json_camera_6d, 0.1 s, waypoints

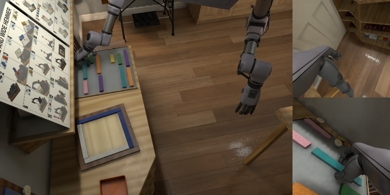R -398 -201 1436, 3 57 82, -98 19 -9, 32, tips 15 23 125, 23 70 125, 5 71 126, -11 40 66, -27 38 59. L 489 17 1147, 14 22 96, 28 -94 18, 96, tips 15 12 123, 26 -105 124, 5 -106 125, -16 -106 122, -40 -102 103. Base. Camera 1881, -3 -57 -82
{"right": {"position": [-0.398, -0.201, 1.436], "rotation": [0.209, 0.802, -0.559, -0.977, 0.190, -0.093], "gripper": 0.032, "thumb": [0.015, 0.023, 0.125], "index": [0.023, 0.070, 0.125], "middle": [0.005, 0.071, 0.126], "ring": [-0.011, 0.040, 0.066], "little": [-0.027, 0.038, 0.059]}, "left": {"position": [0.489, 0.017, 1.147], "rotation": [-0.950, -0.242, 0.198, 0.277, -0.945, 0.176], "gripper": 0.096, "thumb": [0.015, 0.012, 0.123], "index": [0.026, -0.105, 0.124], "middle": [0.005, -0.106, 0.125], "ring": [-0.016, -0.106, 0.122], "little": [-0.040, -0.102, 0.103]}, "base": [0.000, 0.000, 0.000]}

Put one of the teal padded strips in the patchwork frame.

{"right": {"position": [-0.399, -0.202, 1.435], "rotation": [0.208, 0.802, -0.560, -0.978, 0.183, -0.101], "gripper": 0.033, "thumb": [0.015, 0.023, 0.125], "index": [0.023, 0.070, 0.125], "middle": [0.005, 0.071, 0.126], "ring": [-0.012, 0.040, 0.065], "little": [-0.027, 0.037, 0.059]}, "left": {"position": [0.488, 0.017, 1.146], "rotation": [-0.950, -0.242, 0.198, 0.277, -0.945, 0.176], "gripper": 0.096, "thumb": [0.015, 0.012, 0.123], "index": [0.026, -0.105, 0.124], "middle": [0.005, -0.106, 0.125], "ring": [-0.016, -0.106, 0.122], "little": [-0.040, -0.102, 0.103]}, "base": [0.000, 0.000, 0.000]}
